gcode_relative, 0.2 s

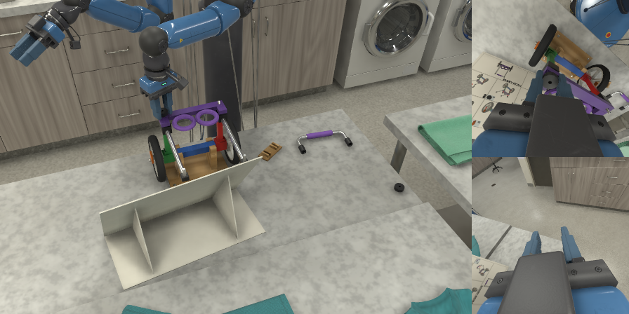R 412 -581 415, 61 -67 -43, -74 -67 0, 40. L 485 -215 260, -1 0 -100, -61 79 0, 28. Base. Camera 1556 -111 1062, -73 7 -68, 10 100 0

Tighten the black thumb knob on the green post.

T2 G91 G1 X0.2 Y0.0 Z1.8 A0.0 B0.0 C0.0 S18.5
